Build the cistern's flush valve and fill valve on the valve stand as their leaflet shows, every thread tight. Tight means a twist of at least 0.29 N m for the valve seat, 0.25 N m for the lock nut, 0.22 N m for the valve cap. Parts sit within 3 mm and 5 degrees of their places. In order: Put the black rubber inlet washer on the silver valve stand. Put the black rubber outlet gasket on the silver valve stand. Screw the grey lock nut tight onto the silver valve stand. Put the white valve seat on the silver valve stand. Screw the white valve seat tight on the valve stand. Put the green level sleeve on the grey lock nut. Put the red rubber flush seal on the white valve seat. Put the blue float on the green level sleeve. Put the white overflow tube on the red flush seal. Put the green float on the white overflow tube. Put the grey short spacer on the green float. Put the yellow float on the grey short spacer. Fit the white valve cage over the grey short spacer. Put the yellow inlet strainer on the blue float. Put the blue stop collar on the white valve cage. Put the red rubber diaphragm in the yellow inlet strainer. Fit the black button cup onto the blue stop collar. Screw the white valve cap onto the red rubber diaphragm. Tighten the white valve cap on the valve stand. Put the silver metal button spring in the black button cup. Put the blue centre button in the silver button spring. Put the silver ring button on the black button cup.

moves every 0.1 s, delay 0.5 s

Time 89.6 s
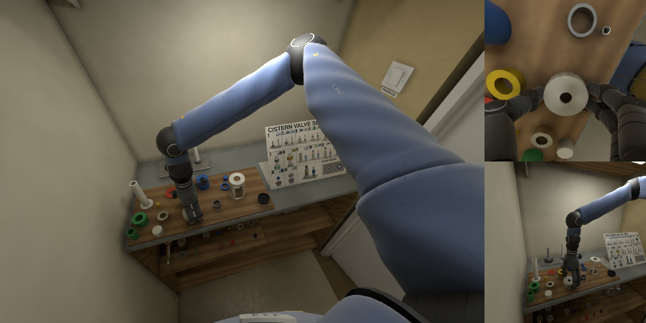C544 R449673350496600498551500414064t500456677i515543678m485543678e545538381

hold
R499497499
R498489501500501500500
R496480505500502500500
R491472512500504500500
R487469520500505500500
R482469529500505500500e495481496
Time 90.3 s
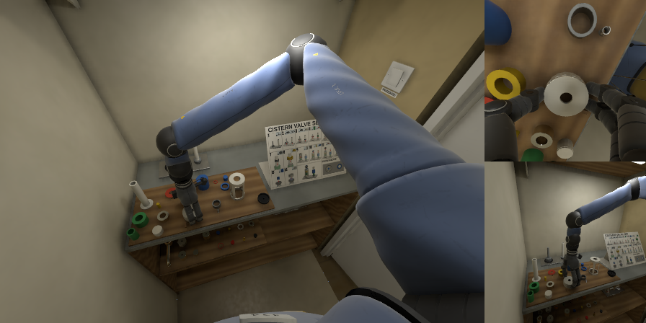C544 R449673350496600498551500414062t500458676i515542678m485542678e545538381

R478472535500505499500
R475473539500506500500
R474475541501506500500
R475475542501506500500
R475476542501506500500e481490495
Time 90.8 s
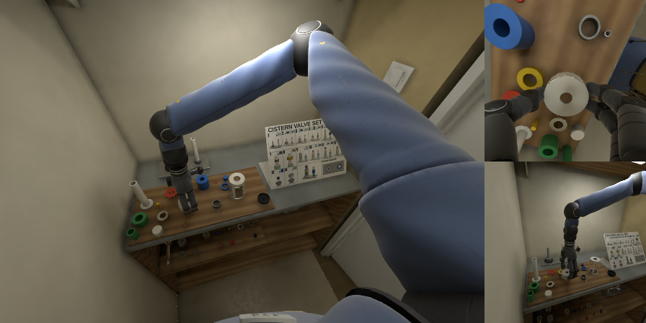C544 R445661357495600498546501411062t500458676i515542678m485542678e546532380

R474478542501506500500e477491494
R474481543501506500500e474496494
R473484543501506500500e471500494
R473484544501506500500e469501493
R473484543501506500500e465501491
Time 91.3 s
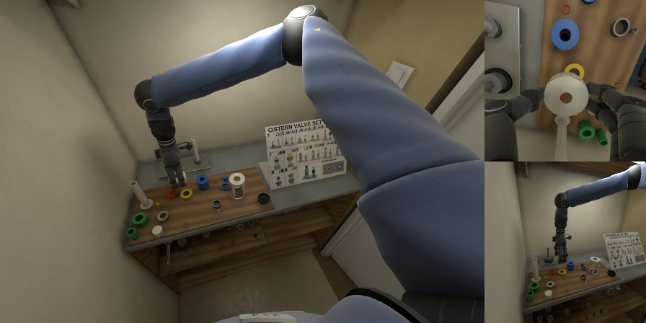C544 R433648379495600498536500407062t500458676i515542678m485542678e540525377

R475485541501506500500e464503490
R479489535502505500500e468506491
R484493529502504500500e472508492
R489496519e478506493
R493498510501502500500
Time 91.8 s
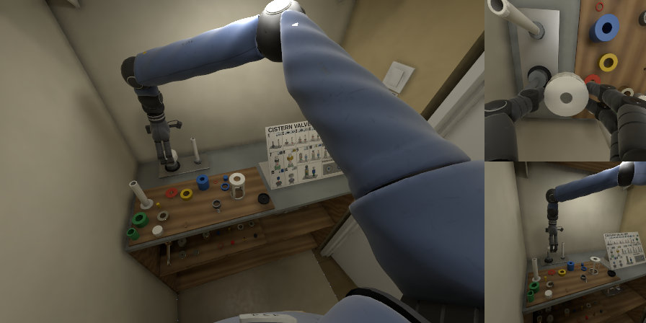C544 R419638403496600498525499403062t500458676i515542678m485542678e526522374

R497500503
hold
hold
hold
hold
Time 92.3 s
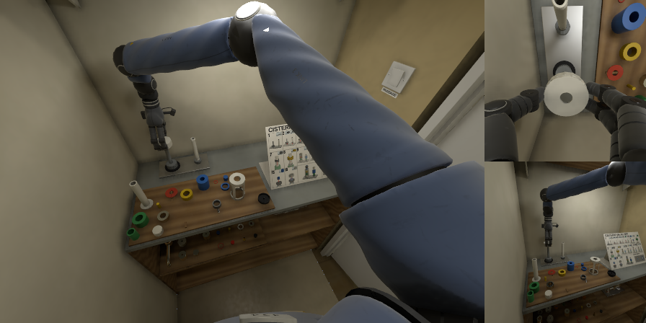C544 R411634418496600499519499402062t500458676i515542678m485542678e511523369

hold
R499500499
R499502499500500499500
R499504499
R499505498
R500505499
R500504499
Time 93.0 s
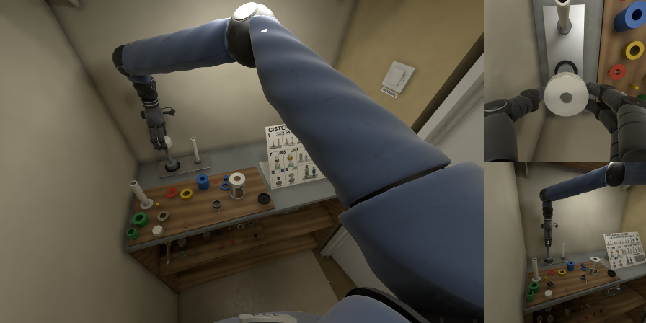C544 R410635419496600499518500402062t500458676i515542678m485542678e509523369

R500504499
R500504498
R500505498
R500505498
R500505499
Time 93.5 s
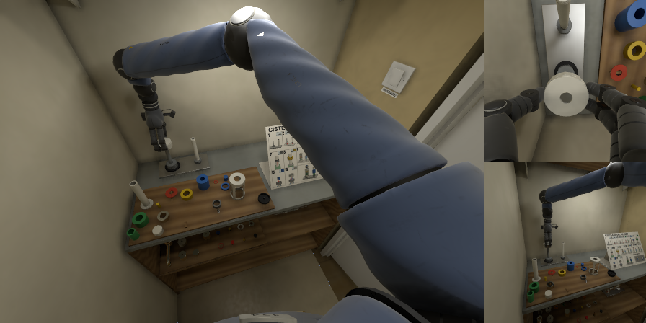C544 R410637419497600499518500402062t500458676i515542678m485542678e508525369

R500504499
R499504499
R499504499
R499504498
R500504498
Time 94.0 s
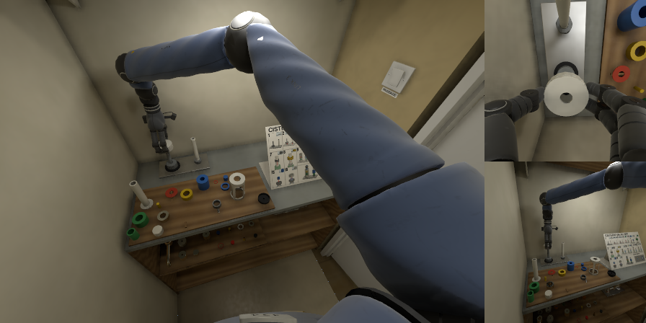C544 R410641419497600499518500402062t500458676i515542678m485542678e508527369

R500504499
R500504499
R500504499
R500504499
R500498499
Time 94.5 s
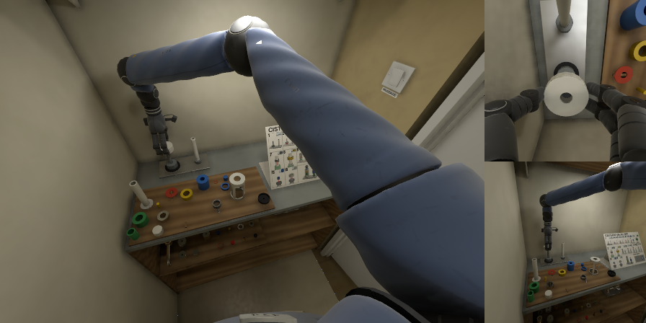C544 R410643419496600499518500402062t500458676i515542678m485542678e508529370

hold
hold
hold
hold
hold
